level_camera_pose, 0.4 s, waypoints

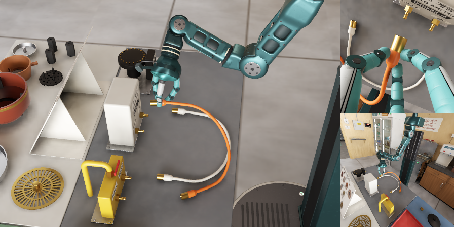R -60 1072 1188, -18 97 -14, 26 18 95, 18, tips 0 -21 156, 12 7 156, -15 9 156. Base. Camera 2070, -2 69 72, 100 3 0
R485768547482597486526518595018t500500500i500500500m500500500 B500500500

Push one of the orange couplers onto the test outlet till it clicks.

R489782551482598487526518595003t500531483i485491492m513493494
